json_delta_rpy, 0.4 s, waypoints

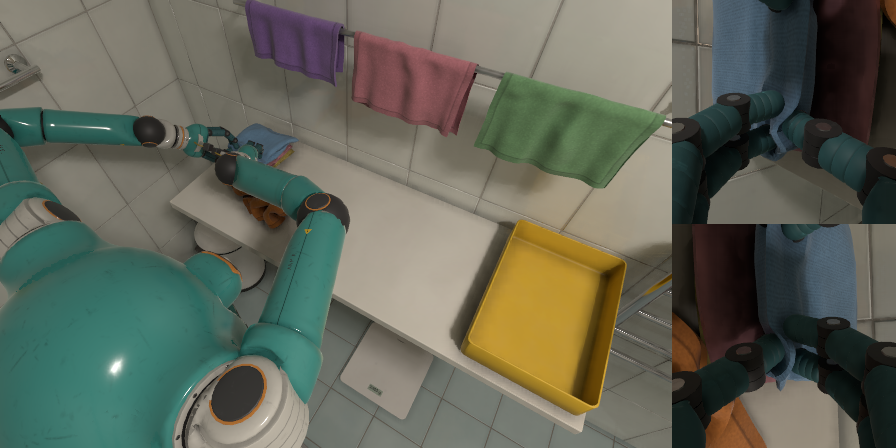R 527 290 936, 65 47 -60, 66 4 75, 0, tips 0 -7 144, 12 8 146, -12 9 146. L 522 373 937, 74 -24 -63, -66 -5 -75, 0, tips 0 7 143, 12 -8 145, -12 -10 146. Base. Camera 24 -377 1667, 48 37 -79, 58 -81 -2

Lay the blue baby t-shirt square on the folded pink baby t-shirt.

{"right": {"position": {"x": -3.9, "y": -0.9, "z": -10.1}, "rotation": {"roll": 0.0, "pitch": 2.1, "yaw": 0.0}, "thumb": {"thumb_x": 0.0, "thumb_y": 11.2, "thumb_z": -5.1}, "index": {"index_x": 0.0, "index_y": -9.7, "index_z": -4.2}, "middle": {"middle_x": 0.0, "middle_y": -11.8, "middle_z": -5.1}}, "left": {"position": {"x": -3.4, "y": 0.0, "z": -10.3}, "rotation": {"roll": -0.5, "pitch": 2.0, "yaw": 0.0}, "thumb": {"thumb_x": 0.0, "thumb_y": -10.1, "thumb_z": -5.3}, "index": {"index_x": 0.0, "index_y": 8.8, "index_z": -3.9}, "middle": {"middle_x": 0.0, "middle_y": 11.1, "middle_z": -5.0}}, "base": {"forward": 0.0, "left": -0.1, "turn_left": 0.0}}
